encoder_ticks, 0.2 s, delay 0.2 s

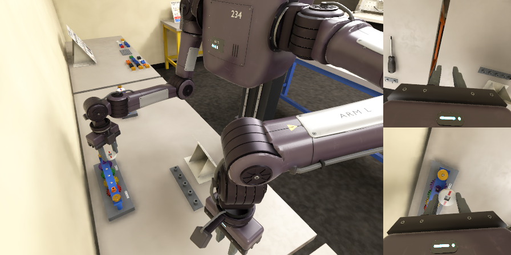R joints 11 0 -4 87 7 -98 67, 511 -207 106, 0 0 -100, -94 -33 0, 43. L joints 87 69 -102 105 -76 -5 126, 430 344 211, 0 0 -100, 0 -100 0, 28. Torso joints 876. Base. Camera 630 475 699, -49 -63 -60, -79 61 0
2178,2048,2005,3033,2130,932,2813,43,3039,2834,888,3246,1186,1991,3477,28,876,0,0,2048

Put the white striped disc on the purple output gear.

2234,2047,2012,2956,2126,957,2804,33,3039,2835,888,3247,1186,1991,3477,28,876,0,0,2048
